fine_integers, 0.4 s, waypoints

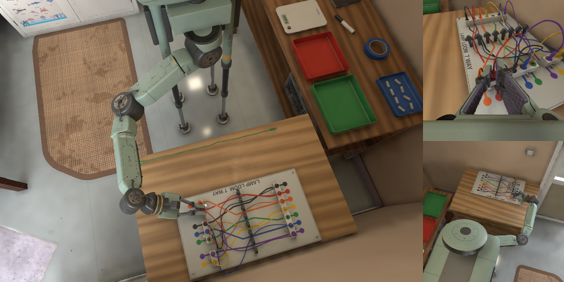R 777 -162 64, 30 81 -50, 94 -34 0, 8. Base. Camera 851 -136 1038, -31 8 -95, 26 96 0
77680,-16223,6386,-19017,-13270,-10888,762,0,0,0

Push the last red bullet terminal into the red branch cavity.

77685,-16220,6389,-18967,-13230,-10923,1781,5,2,1
